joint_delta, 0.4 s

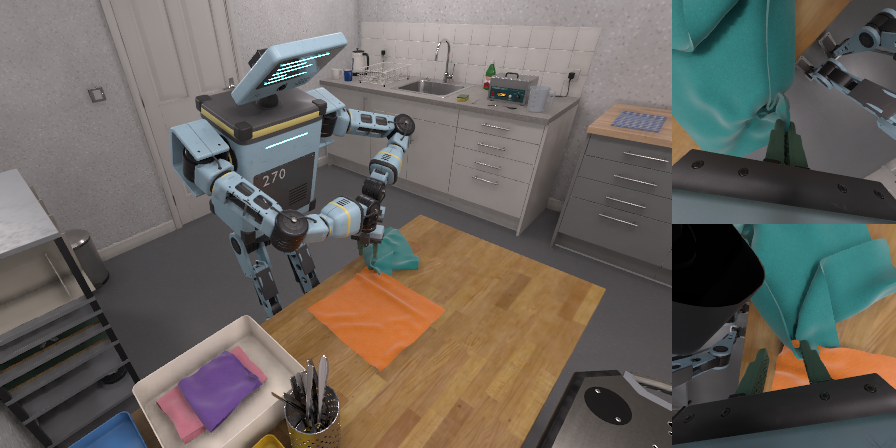R joints 74 -9 -94 77 63 -80 -27, 334 150 823, -3 8 -100, 90 43 1, 44. L joints 80 64 -113 131 59 -68 15, 225 275 808, -14 0 -99, -86 -50 12, 3. Torso joints 493. Base. Camera 1026 -685 1651, -60 59 -54, 72 69 -4

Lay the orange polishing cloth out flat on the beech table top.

R492466464449510521409506 L499499500499499500502497 B500500500
